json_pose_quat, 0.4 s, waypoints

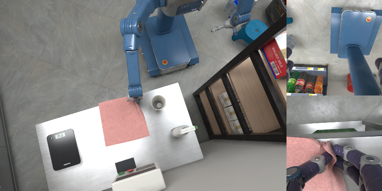R 595 -474 21, 0 -4 -100, 1 100 -4, 0, tips 0 -11 145, 12 5 147, -12 4 146. L 307 225 34, -24 0 -97, 0 -100 0, 126, tips 0 75 145, 12 -74 147, -12 -74 147. Camera 832 -490 1396, -17 5 -98, 29 96 0
{"right": {"position": [0.595, -0.474, 0.021], "rotation": [0.000, -0.004, -1.000, 0.021], "gripper": 0.000, "thumb": [0.000, -0.011, 0.145], "index": [0.012, 0.005, 0.147], "middle": [-0.012, 0.004, 0.146]}, "left": {"position": [0.307, 0.225, 0.034], "rotation": [0.000, 0.992, 0.000, -0.123], "gripper": 0.126, "thumb": [0.000, 0.075, 0.145], "index": [0.012, -0.074, 0.147], "middle": [-0.012, -0.074, 0.147]}}

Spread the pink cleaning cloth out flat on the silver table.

{"right": {"position": [0.590, -0.500, 0.074], "rotation": [-0.012, -0.004, -1.000, 0.006], "thumb": [0.000, 0.014, 0.131], "index": [0.012, -0.016, 0.135], "middle": [-0.012, -0.015, 0.135]}, "left": {"position": [0.307, 0.224, 0.034]}}
